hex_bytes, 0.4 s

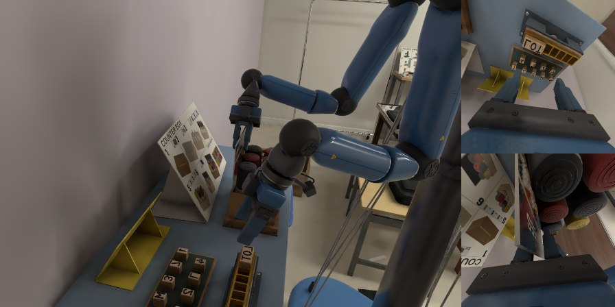R 54 391 870, -14 77 -63, 98 0 -21, 22. L 54 422 522, -39 92 -2, 3 0 -100, 68. Camera 626, 3 44 90, 100 -6 0

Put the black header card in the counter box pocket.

6ED80A6B8800800800C2F800800800800800800463
